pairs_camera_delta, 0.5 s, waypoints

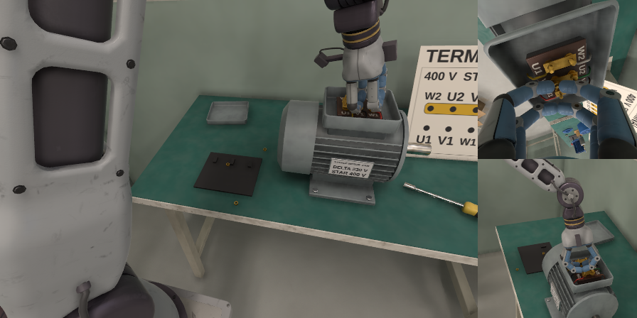R 282 -117 541, 43 63 64, 44 -77 47, 5, tips 19 -11 130, 18 10 131, -18 7 129, -18 -7 130. Base. Camera 535, -7 -73 -68

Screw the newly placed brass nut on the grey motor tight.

position x=-4 y=+4 z=-2 rotation rx=+1.0 ry=+15.2 rz=+14.5 grip=-5 thumb thumb_x=+0 thumb_y=+2 thumb_z=-2 index index_x=+0 index_y=-6 index_z=-3 middle middle_x=+0 middle_y=-2 middle_z=-1 ring ring_x=+0 ring_y=+3 ring_z=-1 | base forward=+0 left=+0 turn_left=+0.0
